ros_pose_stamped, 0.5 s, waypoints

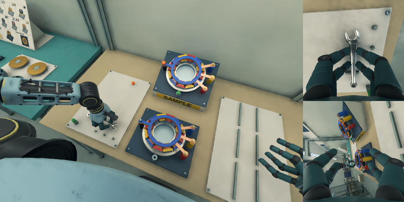R 365 -287 1065, 53 80 -26, -14 -22 -97, 69, tips 19 -43 131, 19 43 131, -19 42 131, -19 -42 131. L 302 334 918, -1 0 -100, -100 7 1, 9, tips 19 12 131, 19 -13 131, -19 -12 131, -19 12 130. Base. Camera 118 26 1530, 51 21 -83, 38 -93 0
right_pose: {position: {x: 0.3645, y: -0.2872, z: 1.0652}, orientation: {x: -0.760, y: 0.230, z: -0.176, w: 0.581}}
right_gripper: {position: 0.0692}
right_thumb: {thumb_x: 0.0186, thumb_y: -0.0429, thumb_z: 0.1307}
right_index: {index_x: 0.0186, index_y: 0.0425, index_z: 0.1309}
right_middle: {middle_x: -0.0186, middle_y: 0.0425, middle_z: 0.1311}
right_ring: {ring_x: -0.0186, ring_y: -0.0424, ring_z: 0.1309}
left_pose: {position: {x: 0.3017, y: 0.3336, z: 0.9177}, orientation: {x: 0.682, y: -0.731, z: -0.001, w: 0.003}}
left_gripper: {position: 0.0091}
left_thumb: {thumb_x: 0.0185, thumb_y: 0.0121, thumb_z: 0.1307}
left_index: {index_x: 0.0186, index_y: -0.0131, index_z: 0.1312}
left_middle: {middle_x: -0.0186, middle_y: -0.0119, middle_z: 0.1307}
left_ring: {ring_x: -0.0186, ring_y: 0.0119, ring_z: 0.1305}
base: {forward: 0.0000, left: 0.0000, turn_left: 0.000}

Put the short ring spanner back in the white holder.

right_pose: {position: {x: 0.3646, y: -0.2873, z: 1.0652}, orientation: {x: -0.760, y: 0.230, z: -0.176, w: 0.582}}
right_gripper: {position: 0.0695}
right_thumb: {thumb_x: 0.0186, thumb_y: -0.0426, thumb_z: 0.1307}
right_ring: {ring_x: -0.0186, ring_y: -0.0428, ring_z: 0.1309}
left_pose: {position: {x: 0.3009, y: 0.3341, z: 0.9030}, orientation: {x: 0.682, y: -0.731, z: -0.001, w: 0.002}}
left_gripper: {position: 0.0000}
left_thumb: {thumb_x: 0.0184, thumb_y: -0.0028, thumb_z: 0.1238}
left_index: {index_x: 0.0176, index_y: 0.0099, index_z: 0.1201}
left_middle: {middle_x: -0.0196, middle_y: 0.0094, middle_z: 0.1205}
left_ring: {ring_x: -0.0196, ring_y: -0.0108, ring_z: 0.1185}
base: {forward: 0.0000, left: 0.0001, turn_left: 0.000}
